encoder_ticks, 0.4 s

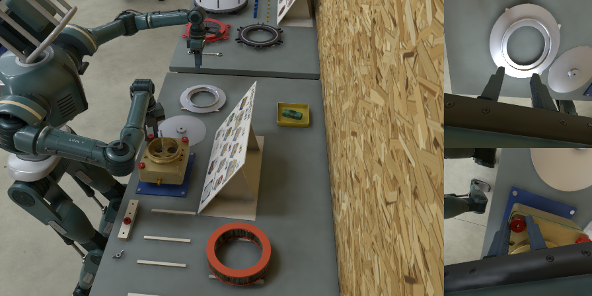R joints 78 7 -85 103 -101 96 153, 348 54 935, 0 0 -100, 85 53 0, 27. L joints 57 69 -45 80 87 -100 8, 456 472 973, 0 -18 -98, 2 -98 18, 43. Torso joints 402. Base. Camera 769 -1126 2019, -10 72 -68, 99 12 -1
2934,2124,1085,3216,899,3144,3784,27,2698,2839,1536,2960,3036,909,2140,43,402,0,0,2048

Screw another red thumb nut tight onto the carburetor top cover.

2934,2126,1084,3216,899,3143,3777,39,2698,2839,1536,2960,3036,909,2140,43,402,0,0,2048
